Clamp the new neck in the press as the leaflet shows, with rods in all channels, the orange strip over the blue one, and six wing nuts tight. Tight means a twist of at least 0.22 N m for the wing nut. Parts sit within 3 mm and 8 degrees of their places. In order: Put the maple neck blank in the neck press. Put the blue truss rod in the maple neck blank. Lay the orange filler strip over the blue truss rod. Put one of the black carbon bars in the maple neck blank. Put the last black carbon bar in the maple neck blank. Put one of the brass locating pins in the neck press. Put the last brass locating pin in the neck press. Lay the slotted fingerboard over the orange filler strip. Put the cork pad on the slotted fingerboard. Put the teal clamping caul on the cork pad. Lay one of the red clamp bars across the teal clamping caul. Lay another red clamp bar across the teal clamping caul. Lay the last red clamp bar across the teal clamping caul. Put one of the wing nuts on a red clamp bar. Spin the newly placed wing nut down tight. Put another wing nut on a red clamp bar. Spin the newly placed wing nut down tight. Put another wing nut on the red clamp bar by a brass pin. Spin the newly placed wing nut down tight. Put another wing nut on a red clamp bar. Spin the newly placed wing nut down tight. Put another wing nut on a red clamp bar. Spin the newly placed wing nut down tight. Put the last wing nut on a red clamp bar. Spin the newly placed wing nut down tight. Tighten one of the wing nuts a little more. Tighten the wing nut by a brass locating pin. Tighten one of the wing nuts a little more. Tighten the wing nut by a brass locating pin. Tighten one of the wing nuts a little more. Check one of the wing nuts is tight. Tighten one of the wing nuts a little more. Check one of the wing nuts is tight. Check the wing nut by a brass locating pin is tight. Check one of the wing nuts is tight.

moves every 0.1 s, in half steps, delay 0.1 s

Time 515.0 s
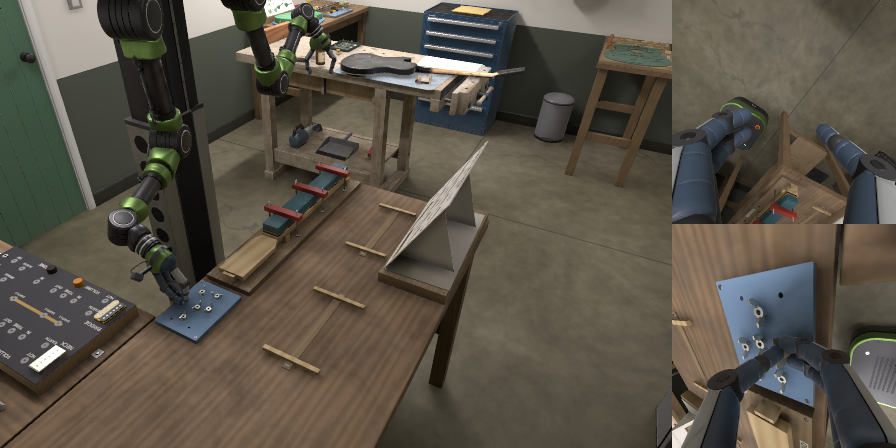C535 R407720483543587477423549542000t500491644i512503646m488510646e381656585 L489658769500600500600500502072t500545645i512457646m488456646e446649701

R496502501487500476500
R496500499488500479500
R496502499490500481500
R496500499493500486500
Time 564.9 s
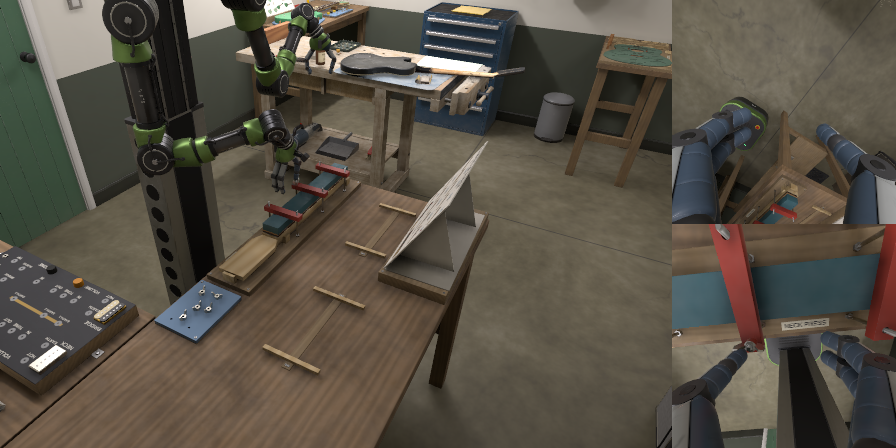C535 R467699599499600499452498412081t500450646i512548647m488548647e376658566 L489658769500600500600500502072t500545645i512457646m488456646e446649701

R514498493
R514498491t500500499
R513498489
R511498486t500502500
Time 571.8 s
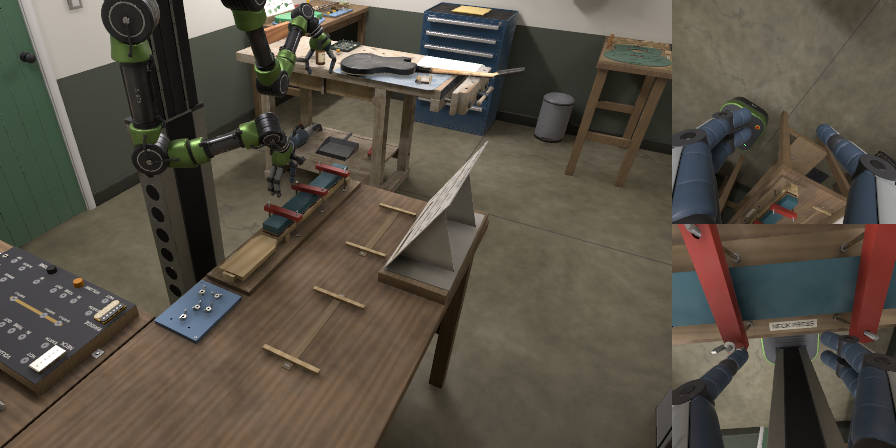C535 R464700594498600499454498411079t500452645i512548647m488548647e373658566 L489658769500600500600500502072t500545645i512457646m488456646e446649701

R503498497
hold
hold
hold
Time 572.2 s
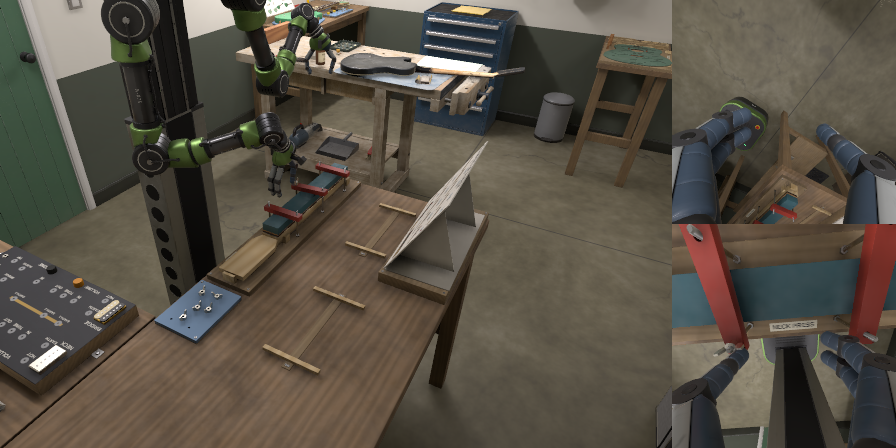C535 R465699594498600499454499411079t500452646i512548647m488548647e373658566 L489658769500600500600500502072t500545645i512457646m488456646e446649701

hold
Rt500497499
hold
hold
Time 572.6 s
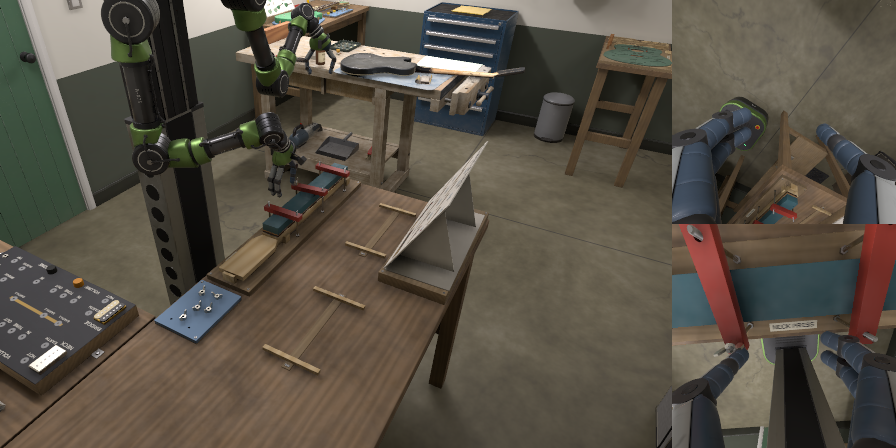C535 R465699594498600499454499411079t500452646i512548647m488548647e374658566 L489658769500600500600500502072t500545645i512457646m488456646e446649701

R500500498
hold
Rt500497500
R501500496
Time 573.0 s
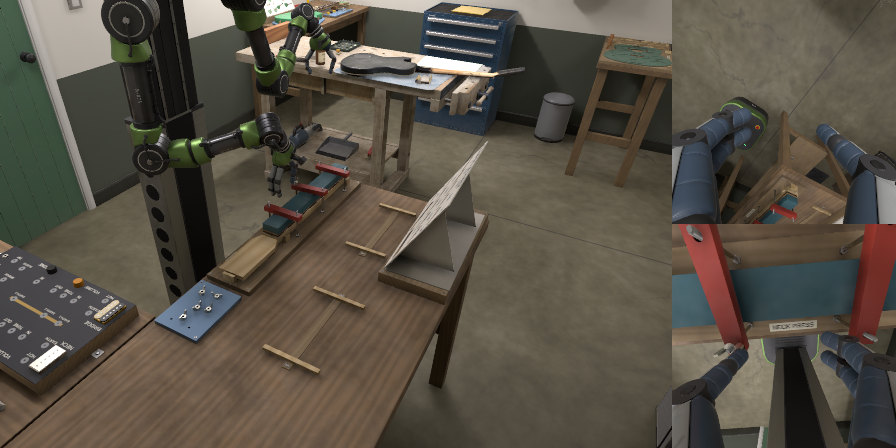C535 R465699594498600499454498411080t500451645i512548647m488548647e374658566 L489658769500600500600500502072t500545645i512457646m488456646e446649701

R503502495
R506504491
R509504490t500497500
R512502491
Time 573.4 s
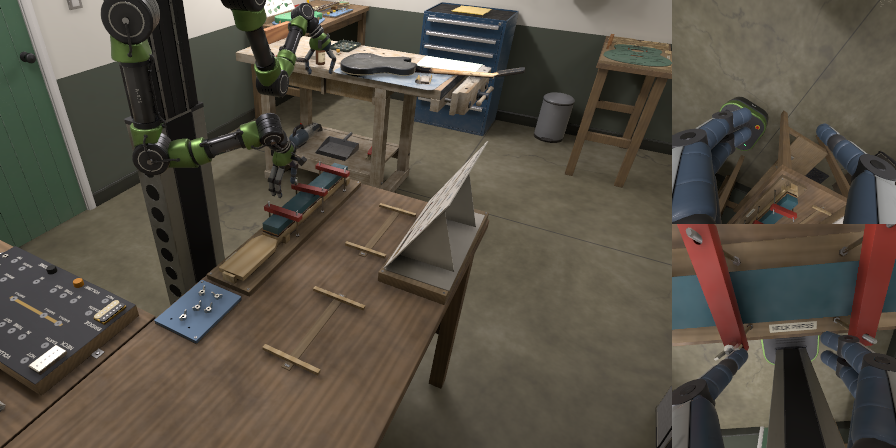C535 R465700593498600499454499411080t500451645i512548647m488548647e374658566 L489658769500600500600500502072t500545645i512457646m488456646e446649701

R514502491
R518502492
R520502494
R519502496
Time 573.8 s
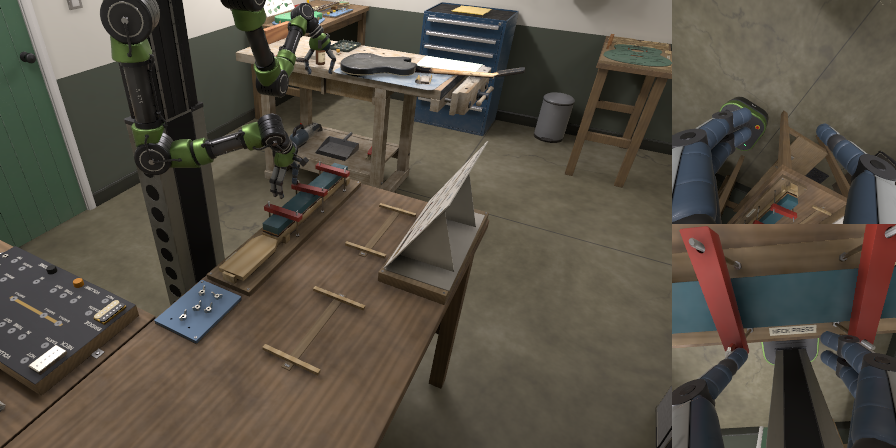C535 R467700592498600499454499411080t500451646i512548647m488548647e375658566 L489658769500600500600500502072t500545645i512457646m488456646e446649701

R516500500
R514500503
R513500507
R510498509
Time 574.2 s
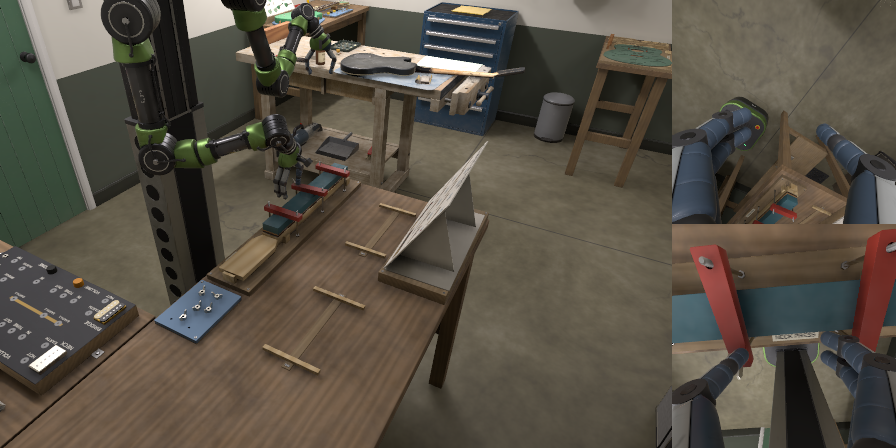C535 R470700592498600499454499411079t500452646i512548647m488548647e378658566 L489658769500600500600500502072t500545645i512457646m488456646e446649701

R508498510
R505500513
R503500515t500495499
R501500515
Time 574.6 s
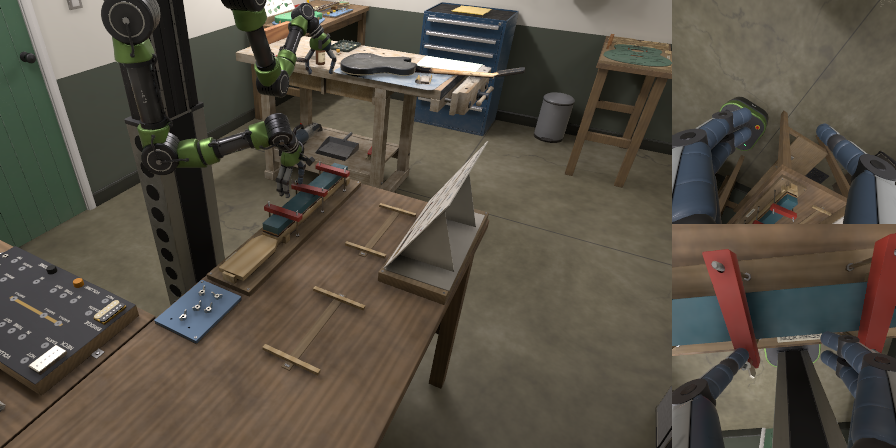C535 R472700594499600499453498412079t500452646i512548647m488548647e380658567 L489658769500600500600500502072t500545645i512457646m488456646e446649701

R499500514
R496500516
R493500515
R491500514t500498500
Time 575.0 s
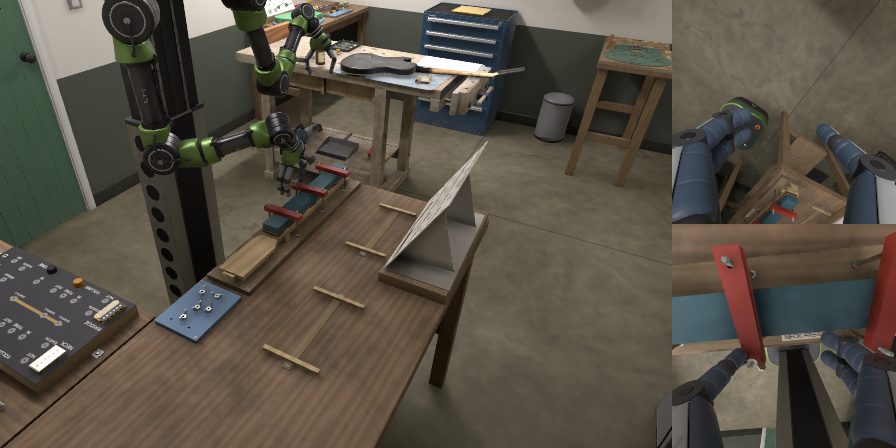C535 R472700597498600499453498412082t500449645i512548647m488548647e380658567 L489658769500600500600500502072t500545645i512457646m488456646e446649701

R487500513
R485500511t500499501
R484500509t500500501
R483498504
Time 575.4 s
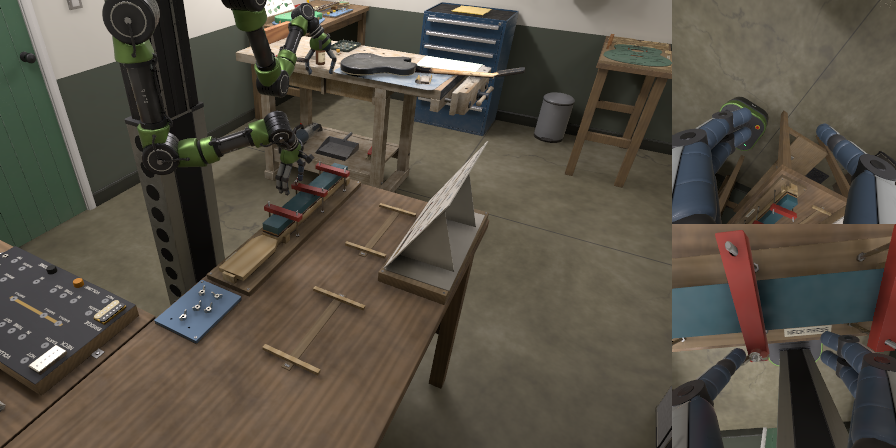C535 R470700599499600499453499412083t500448645i512548647m488548647e379658567 L489658769500600500600500502072t500545645i512457646m488456646e446649701

R481498502t500501500
R482498500
R482500498t500502500
R482500496
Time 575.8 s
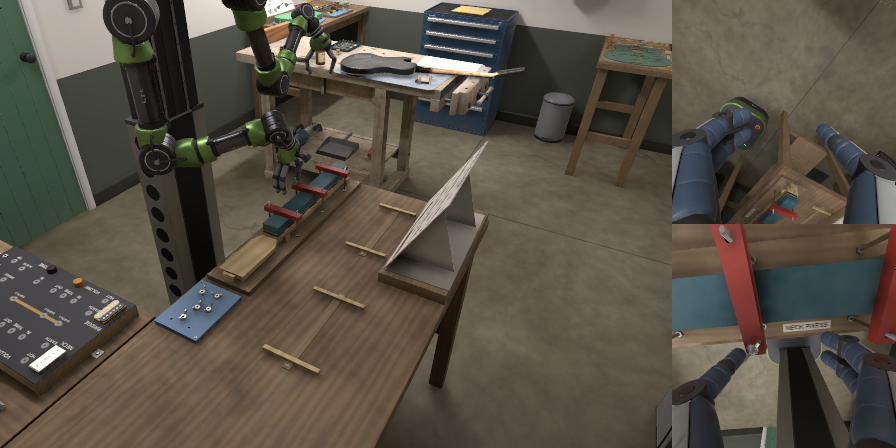C535 R468700599499600499453499412083t500448646i512548647m488548647e377658566 L489658769500600500600500502072t500545645i512457646m488456646e446649701

R483500492t500503500
R484500490t500504500
R484500488
R487500487t500505500
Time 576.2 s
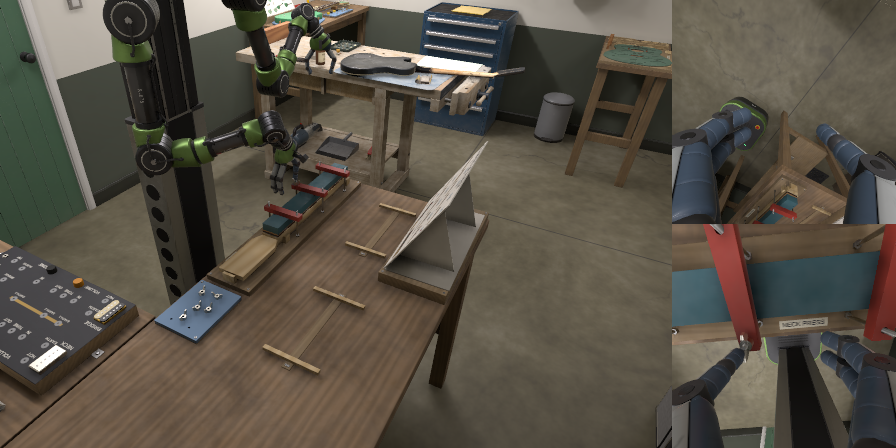C535 R466700598499600499453499412083t500448645i512548647m488548647e375658566 L489658769500600500600500502072t500545645i512457646m488456646e446649701

R489500485t500506500
hold
Rt500507500
Rt500508500
